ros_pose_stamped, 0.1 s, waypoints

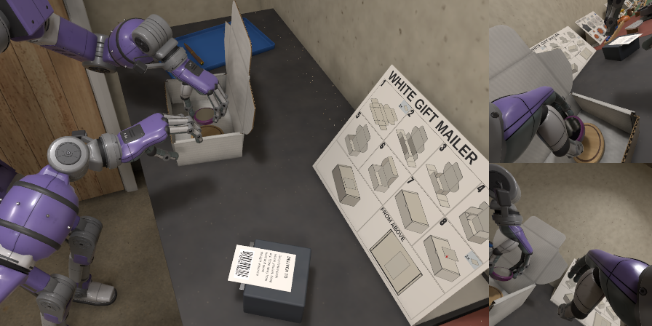R 490 29 991, 57 41 -71, 58 41 70, 52, tips 15 13 124, 21 81 125, 4 80 126, -13 81 121. L 487 214 907, 9 -8 -99, -98 15 -10, 50, tips 14 -13 124, 21 -77 125, 4 -79 125, -13 -72 121. Base. Camera 719 -569 1615, -11 67 -74, 99 16 0
right_pose: {position: {x: 0.4901, y: 0.0292, z: 0.9913}, orientation: {x: 0.424, y: 0.822, z: 0.338, w: 0.175}}
right_gripper: {position: 0.0524}
right_thumb: {thumb_x: 0.0149, thumb_y: 0.0131, thumb_z: 0.1242}
right_index: {index_x: 0.0208, index_y: 0.0805, index_z: 0.1251}
right_middle: {middle_x: 0.0038, middle_y: 0.0804, middle_z: 0.1257}
right_ring: {ring_x: -0.0126, ring_y: 0.0809, ring_z: 0.1215}
left_pose: {position: {x: 0.4867, y: 0.2137, z: 0.9074}, orientation: {x: -0.650, y: 0.758, z: -0.061, w: 0.008}}
left_gripper: {position: 0.0501}
left_thumb: {thumb_x: 0.0143, thumb_y: -0.0125, thumb_z: 0.1242}
left_index: {index_x: 0.0207, index_y: -0.0767, index_z: 0.1254}
left_middle: {middle_x: 0.0035, middle_y: -0.0787, middle_z: 0.1254}
left_ring: {ring_x: -0.0129, ring_y: -0.0722, ring_z: 0.1214}
base: {forward: 0.0000, left: 0.0000, turn_left: 0.000}

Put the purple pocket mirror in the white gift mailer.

right_pose: {position: {x: 0.4904, y: 0.0287, z: 0.9913}, orientation: {x: 0.432, y: 0.818, z: 0.337, w: 0.178}}
right_gripper: {position: 0.0526}
right_thumb: {thumb_x: 0.0148, thumb_y: 0.0133, thumb_z: 0.1242}
right_index: {index_x: 0.0208, index_y: 0.0807, index_z: 0.1251}
right_ring: {ring_x: -0.0126, ring_y: 0.0812, ring_z: 0.1214}
left_pose: {position: {x: 0.4862, y: 0.2137, z: 0.8854}, orientation: {x: -0.651, y: 0.758, z: -0.039, w: -0.017}}
left_gripper: {position: 0.0361}
left_thumb: {thumb_x: 0.0144, thumb_y: -0.0315, thumb_z: 0.1213}
left_index: {index_x: 0.0202, index_y: -0.0661, index_z: 0.1244}
left_middle: {middle_x: 0.0039, middle_y: -0.0720, middle_z: 0.1241}
left_ring: {ring_x: -0.0125, ring_y: -0.0715, ring_z: 0.1217}
base: {forward: 0.0001, left: 0.0001, turn_left: 0.000}
